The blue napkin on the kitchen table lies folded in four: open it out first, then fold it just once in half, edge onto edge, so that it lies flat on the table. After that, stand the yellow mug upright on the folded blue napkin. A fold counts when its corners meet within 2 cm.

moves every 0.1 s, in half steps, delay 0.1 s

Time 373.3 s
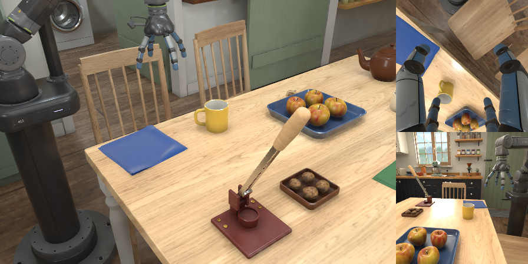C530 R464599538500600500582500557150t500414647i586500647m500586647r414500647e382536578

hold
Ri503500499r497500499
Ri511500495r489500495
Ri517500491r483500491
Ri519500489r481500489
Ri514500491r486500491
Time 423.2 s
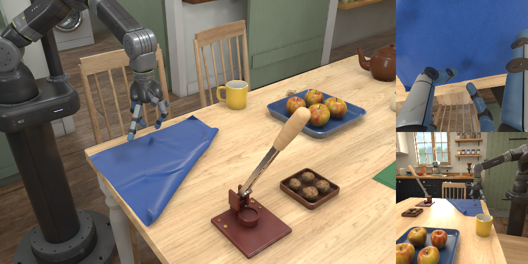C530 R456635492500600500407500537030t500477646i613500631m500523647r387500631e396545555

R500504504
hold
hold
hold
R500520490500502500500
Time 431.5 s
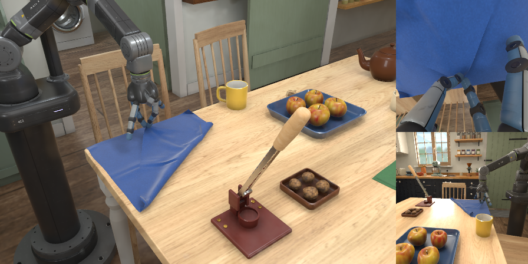C530 R452639501500600500408500539000t500493649i603500638m500508650r392500635e393542562

R590402451492500480500i494500503r503500502
R596402445490500478500i495500503r506500504
R602406445490500474500i496500502
R606414441488500472500r505500503
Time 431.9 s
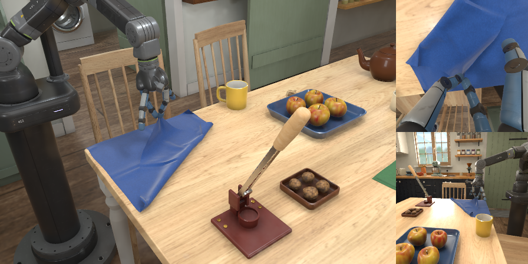C530 R465625494509600497408510538000t500494649i597500641m500508650r396500637e394542557

R612422441488500468500r504500502
R616436439486500464500r503500502
R620450439484500460500r504500502
R624476437482500458500
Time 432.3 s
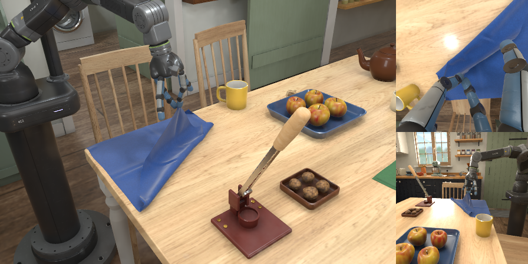C530 R481613485524597491411525538000t500494649i595500642m500508650r402500641e396544550

R626504437482500456500r502500501
R624532437482500454500r502500501
R622554441480500452500
R618570445480500450500
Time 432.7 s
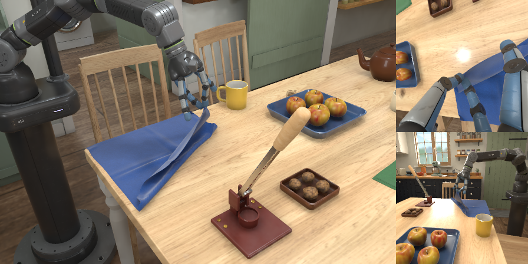C530 R500611476543589482418546534000t500494649i595500642m500508650r404500643e400551543

R616582449480500448500
R612590453478500446500
R606596457478500446500i499500501
R594592463480500450500
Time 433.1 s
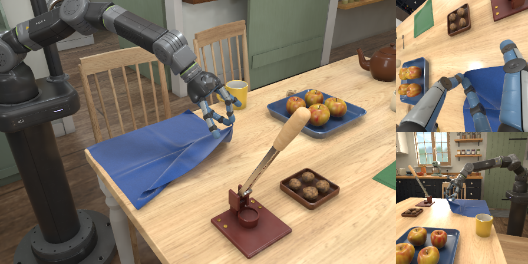C530 R518621468563573475432568528000t500494649i595500642m501508651r406500643e405562537

R582586469482500454500
R570578475484502458500m499484492
R562568480486502464500
R542550482488504474500t500504496i505500497m499491494r495500497
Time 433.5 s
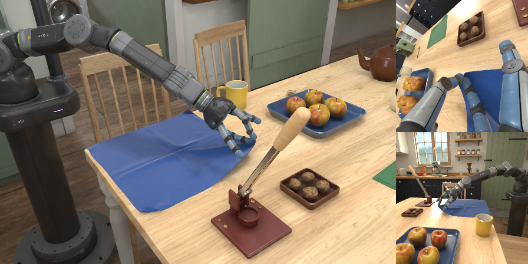C530 R532634463579553469451585520000t500494649i594500643m501508651r406500643e407575528

Rt500492498i513500492m499504496r487500492
Rt500483498i518500487m499514496r487500491
Rt500482499i515500490m499516497r487500491
Rt500488499i510500492r489500492
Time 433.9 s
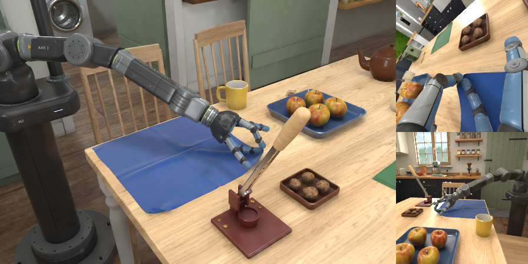C530 R537639461583543465460590516006t500488647i604500637m500510647r396500637e407585522

Rm500507500r493500494
Rt500499500r496500497
Rt500501500r499500499
hold
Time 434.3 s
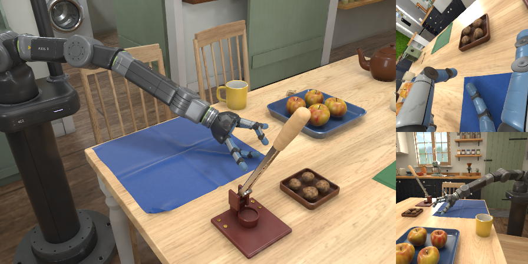C530 R537639461584542465461591516031t500476646i614500630m500523646r388500631e406586522

hold
R480474500504500506500
R456448498508500512500
R430432487516504520500
R412438471524510526500
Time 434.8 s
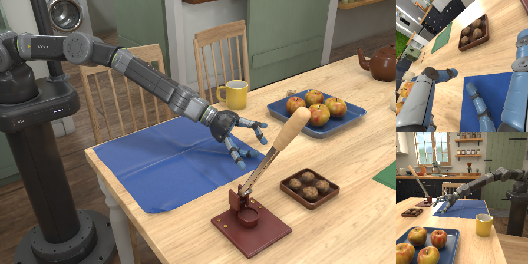C530 R535637460583544466459590517030t500477646i614500629m500523646r387500631e406581523

R394454445536522530500
R381468423544532534500r498500498
R371478405548542538500
R367484397548548540500
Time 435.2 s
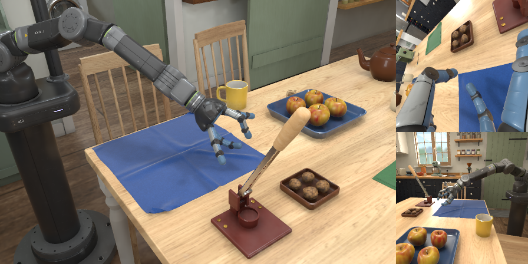C530 R522629455574559468450580533030t500477646i614500629m500523646r387500631e405567527

R365488395546552538500
R367492393542554536500
R369500393540556530500r497500497
R371506391536556524500
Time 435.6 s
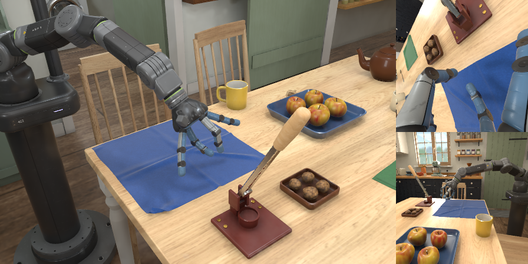C530 R502628440554579470449559563030t500477646i614500629m500523646r387500631e403566522

R373512389532558516500
R373516389528558510500
R377520389526556506500
R381522393522556504500
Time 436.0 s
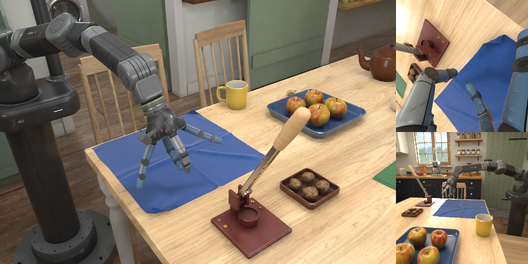C530 R483629424537589471466542584030t500477646i614500629m500523646r387500631e399570511

R405524415518544502500
R440524444
R470518474506514500500
hold
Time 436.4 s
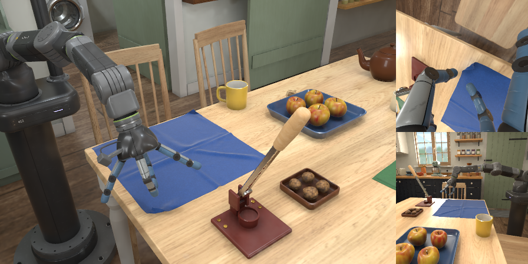C530 R467632410528592473487532594030t500477646i614500629m500523646r387500631e395573501

hold
R498502498
hold
hold
R498522500500500502500
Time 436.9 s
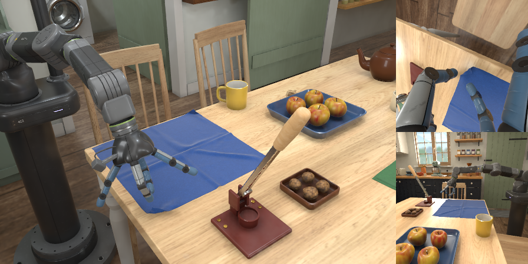C530 R466634409528592473489531594030t500477646i614500629m500523646r387500631e394574500

R496544498
R494564498502500504500
R492570498
R492554498
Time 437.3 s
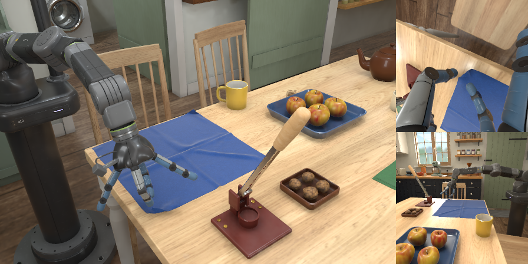C530 R465638409527592473489531595030t500477646i614500629m500523646r387500631e394576500

R496532500
hold
hold
R500502500
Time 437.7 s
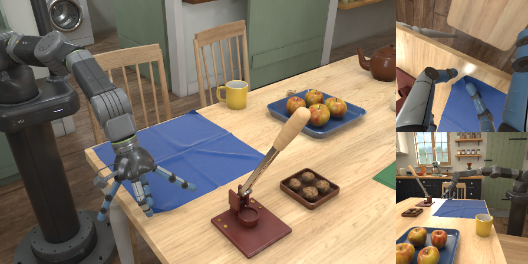C530 R464645409526593474489530595030t500477646i614500629m500523646r387500631e395579499

hold
Rt500502500m500498500r498500498
Rt500504500m500496500
Rt500504500
Rt500504500m500496500
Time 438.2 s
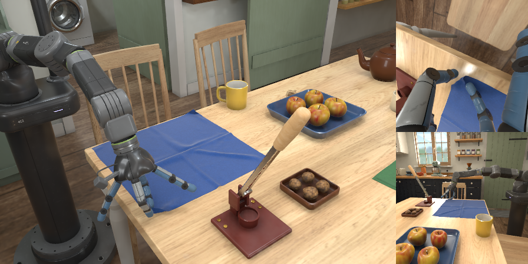C530 R464645409526593474489530595025t500480646i614500629m500521646r388500631e395579499

Rt500504500m500496500
Rt500504500m500496500
Rt500504500m500496500
Rt500504500m500495500
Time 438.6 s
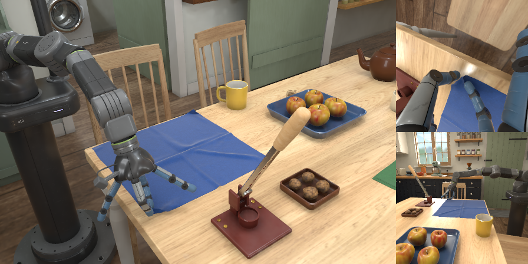C530 R464645409526593474489530595016t500485646i614500629m500517646r388500632e395579499

Rt500504500m500495500
Rt500504500m500495500
Rt500504500m500495500
Rt500504500m500495500
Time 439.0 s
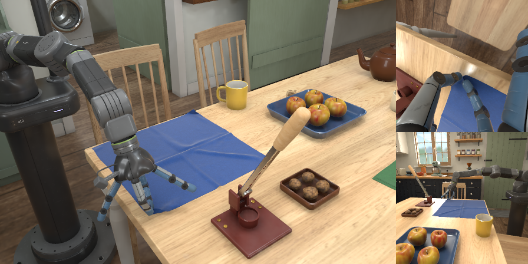C530 R464645409526593474489530595006t500489646i614500629m500512647r388500632e395579499

Rt500504500m500495500
Rt500504500m500495500
R500498500t500505500m500494500
R498490504t500505500m500493500
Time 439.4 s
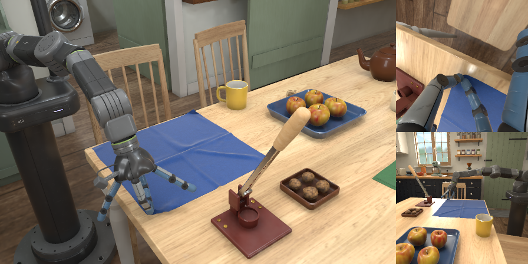C530 R464645409526593474489530595000t500493647i614500629m500507647r388500632e395579499

R496480508t500506499m500492501
R494464516t500505498m500491498r498500498
R492456520t500507496i496500503m500489494r501500500
R494462518i495500504m500488494r502500501
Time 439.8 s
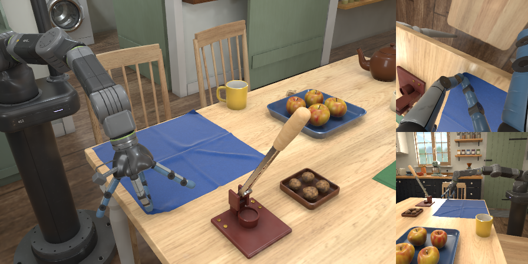C530 R464642410526593474489530595000t500494649i614500629m500506651r388500632e395577501

R496476510t500508496i495500504m500489495r502500501
Ri496500503
Rt500502499i497500503m500498497r497500497
Rt500502498i501500500m500498496r494500495
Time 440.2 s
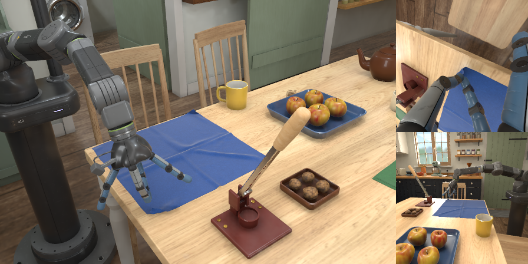C530 R463639412526593474489530595000t500494648i609500634m500506651r395500637e397572504

Ri503500498r492500493
Ri504500497r491500493
Ri503500497
Rt500503499m500494497
